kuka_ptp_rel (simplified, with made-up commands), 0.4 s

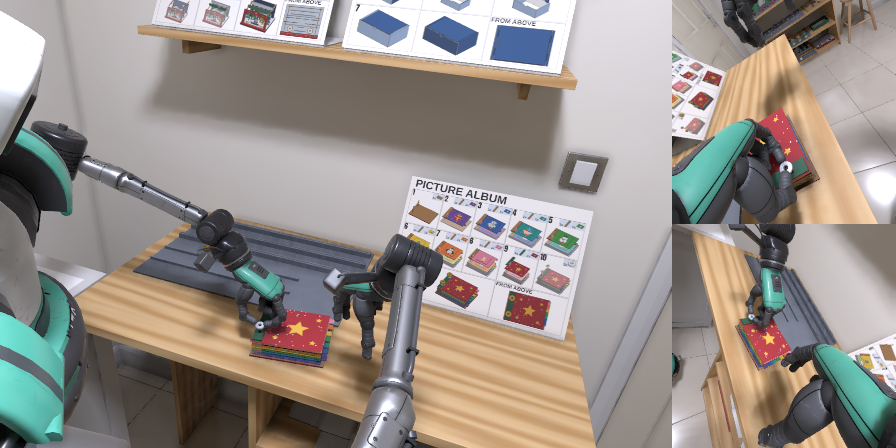R joints 70 19 -62 80 84 -74 -35, 505 45 168, -1 -2 -100, 6 100 -2, 86, tips 15 -4 124, 24 97 126, 6 97 125, -10 41 66, -21 39 60. L joints 46 80 -68 119 74 -36 6, 408 239 57, -8 -8 -99, -82 57 2, 5, tips 17 -33 107, 18 -59 108, 6 -45 63, -10 -43 56, -22 -41 51. Torso joints 297. Base. Camera 171 -475 679, 42 78 -45, 89 -44 8

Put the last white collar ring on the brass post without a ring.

R: PTP_REL {A1 -0.02, A2 0.07, A3 0.02, A4 0.12, A5 0.00, A6 0.00, A7 0.03}
R: GRIP(85.5)
L: PTP_REL {A1 -0.74, A2 -0.66, A3 0.27, A4 -4.39, A5 13.99, A6 1.24, A7 -10.21}
L: GRIP(0.0)
